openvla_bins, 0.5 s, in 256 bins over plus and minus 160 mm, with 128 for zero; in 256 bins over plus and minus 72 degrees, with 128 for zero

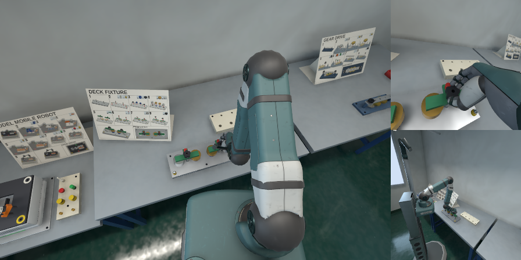R 131 71 940, -35 33 87, 43 -78 47, 25, tips 10 28 123, 25 68 125, 6 67 124. Base. Head 2 58. Camera 947, 0 -53 -85

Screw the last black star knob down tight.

129 128 128 138 122 152 21 129 128 128 128 129 128 128 128 128 128 128 128 128 128
